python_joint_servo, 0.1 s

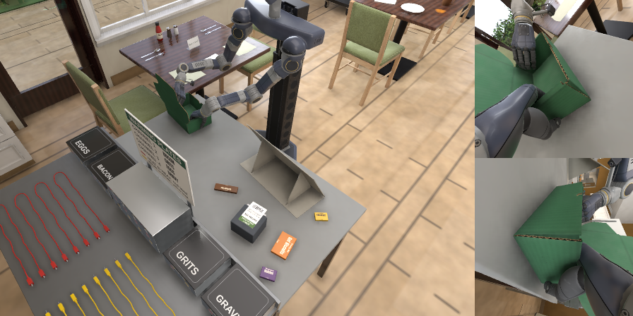R joints 63 30 -59 80 76 -59 -120, 575 -247 816, 74 1 -67, 5 100 7, 25, tips 15 27 124, 21 67 125, 4 67 125, -13 68 122, -27 70 109. L joints -41 42 45 71 6 -90 -88, 536 -8 806, 17 4 -98, -9 100 2, 4, tips 15 -40 122, 20 -58 124, 5 -59 125, -13 -61 121, -28 -61 109. Torso joints 551. Base. Camera 1173 1199 2035, -40 -53 -75, -80 60 0
right.servo_j([1.102, 0.527, -1.024, 1.398, 1.324, -1.038, -2.089])
right.gripper.move(0.025)
right.move_thumb(0.015, 0.027, 0.124)
right.move_index(0.021, 0.067, 0.125)
right.move_middle(0.004, 0.067, 0.125)
right.move_ring(-0.013, 0.068, 0.122)
right.move_little(-0.027, 0.070, 0.109)
left.servo_j([-0.708, 0.733, 0.794, 1.235, 0.111, -1.570, -1.529])
left.gripper.move(0.004)
left.move_thumb(0.015, -0.040, 0.122)
left.move_index(0.020, -0.058, 0.124)
left.move_middle(0.005, -0.059, 0.125)
left.move_ring(-0.013, -0.061, 0.121)
left.move_little(-0.028, -0.061, 0.109)
torso.move(0.551)
base.move(0.000, 0.000, 0.000)

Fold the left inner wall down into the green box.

right.servo_j([1.107, 0.500, -1.022, 1.377, 1.343, -1.016, -2.165])
right.gripper.move(0.024)
left.servo_j([-0.687, 0.725, 0.827, 1.236, 0.187, -1.582, -1.571])
left.gripper.move(0.000)
left.move_thumb(0.020, -0.070, 0.107)
left.move_index(0.020, -0.043, 0.118)
left.move_middle(0.005, -0.052, 0.121)
left.move_ring(-0.013, -0.058, 0.120)
left.move_little(-0.027, -0.056, 0.108)
